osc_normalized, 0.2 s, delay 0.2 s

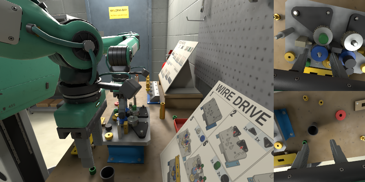R 534 -188 163, 0 0 -100, 21 -98 0, 48. L 493 88 112, 0 0 -100, 21 -98 0, 49. Base. Camera 693 -382 379, -27 89 -36, 96 28 -4

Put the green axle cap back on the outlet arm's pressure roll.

[0.000, 0.000, 0.000, 0.000, 0.000, 0.000, 0.12, -0.126, 0.047, 0.024, 0.000, 0.000, 0.000, 0.11, 0.000, 0.000, 0.000]
